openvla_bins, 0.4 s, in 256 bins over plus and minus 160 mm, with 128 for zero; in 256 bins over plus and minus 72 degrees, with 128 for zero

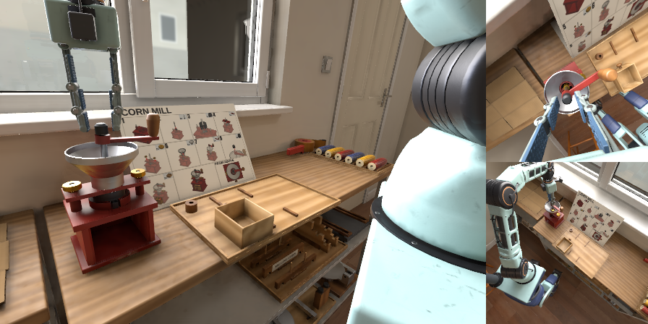R -266 -80 456, -5 95 32, 92 -8 38, 39. Base. Camera 358, 5 -95 -32

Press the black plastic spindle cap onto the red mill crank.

129 115 124 128 128 128 44 128 128 128
